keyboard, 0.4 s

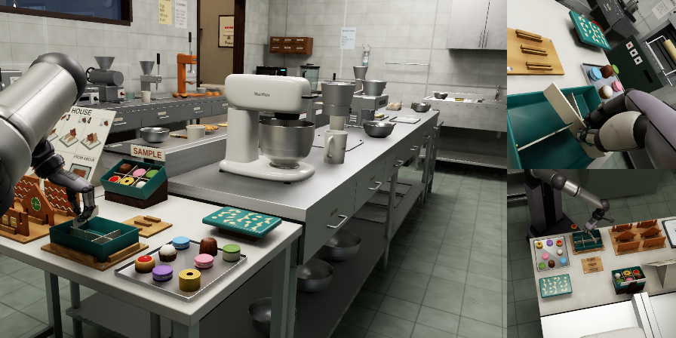R -381 365 948, 4 100 1, 100 -4 -2, 0, tips 13 36 105, 17 46 105, 3 45 105, -11 44 102. Base. Camera 441, 1 25 97, 100 -4 0

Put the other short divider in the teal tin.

> a1 f2
